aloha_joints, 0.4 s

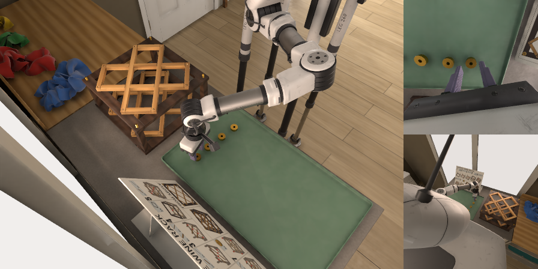R joints -67 100 99 105 83 79 -141, 714 133 54, 0 0 -100, 97 26 0, 37. Torso joints 686. Base. Camera 1024 527 934, -35 -41 -84, -72 70 -4
[-1.177, 1.747, 1.731, 1.839, 1.442, 1.373, -2.468, 0.34, 0.686, 0.000, 0.000, 0.000]

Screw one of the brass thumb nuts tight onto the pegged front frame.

[-1.171, 1.731, 1.754, 1.839, 1.464, 1.356, -2.474, 0.34, 0.686, 0.000, 0.000, 0.000]
